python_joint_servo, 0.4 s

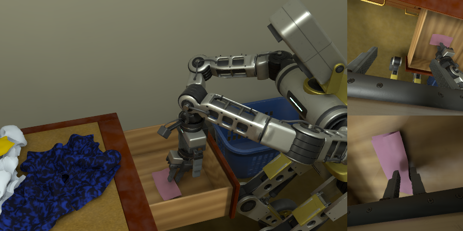R joints 76 36 -109 100 52 -61 -10, 470 -142 580, 33 0 -94, -94 0 -33, 22. L joints 120 19 -105 65 117 -97 44, 518 115 940, 0 0 -100, 0 -100 0, 110. Torso joints 211. Camera 853 943 1802, -25 -74 -62, -95 31 3
right.servo_j([1.333, 0.621, -1.904, 1.749, 0.906, -1.067, -0.178])
right.gripper.move(0.022)
left.servo_j([2.088, 0.334, -1.836, 1.143, 2.046, -1.700, 0.775])
left.gripper.move(0.110)
torso.move(0.211)

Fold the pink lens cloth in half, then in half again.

right.servo_j([1.381, 0.583, -1.827, 1.623, 1.277, -1.190, -0.324])
right.gripper.move(0.040)
